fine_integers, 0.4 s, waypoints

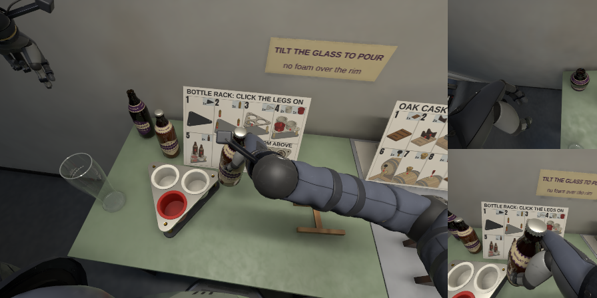R 439 38 1121, 14 50 -85, 96 -27 0, 58, tips 15 11 124, 22 83 126, 3 85 126, -13 81 122, -28 77 109. L 531 548 1234, -20 -10 -98, -72 -66 21, 30, tips 15 -24 124, 24 -69 126, 6 -70 125, -10 -40 66, -21 -39 60. Base. Head 9 54. Camera 123 11 1599, 57 9 -81, 15 -99 0
43866,3803,112143,-21814,-16630,-6210,5811,1538,1105,12427,2191,8297,12554,301,8534,12556,-1314,8117,12180,-2763,7684,10911,53130,54776,123402,27064,-12094,-2132,2994,1475,-2443,12426,2381,-6916,12567,645,-6957,12524,-1002,-3996,6593,-2146,-3902,5955,0,0,0,1542,9497

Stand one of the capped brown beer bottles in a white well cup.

43738,15252,109785,-20945,-17413,-5994,4293,1792,4670,11597,2029,6233,12239,369,7118,12367,-1195,7693,12140,-2749,7741,10912,53035,54799,123400,27058,-12090,-2125,3029,1449,-2356,12446,2420,-6950,12545,647,-6940,12518,-1006,-3998,6604,-2068,-3883,5948,2,-2,-2,1537,9497
